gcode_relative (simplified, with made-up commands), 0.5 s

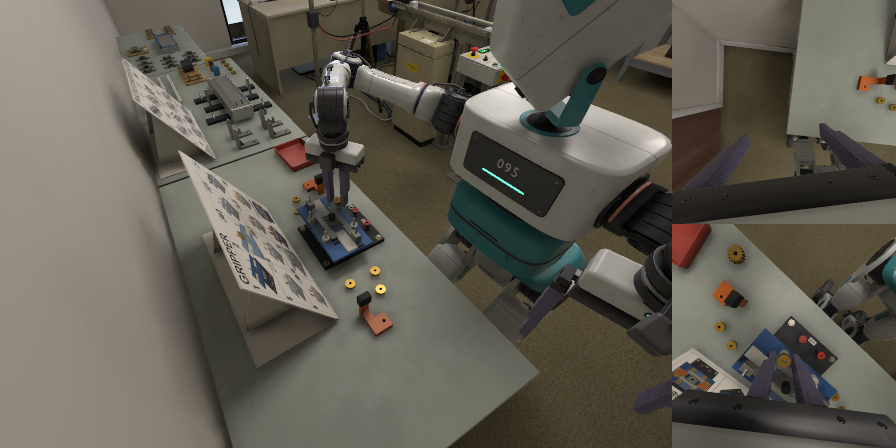R 387 -266 95, 0 0 -100, -53 85 0, 29. L 346 293 207, 0 0 -100, 23 -97 0, 128. Base. Camera 684 266 651, -32 -60 -73, -85 52 -5

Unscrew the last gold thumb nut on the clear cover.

T1 G91 G1 X0.4 Y-0.1 Z0.0 A-0.1 B0.1 C-50.1 S28.1
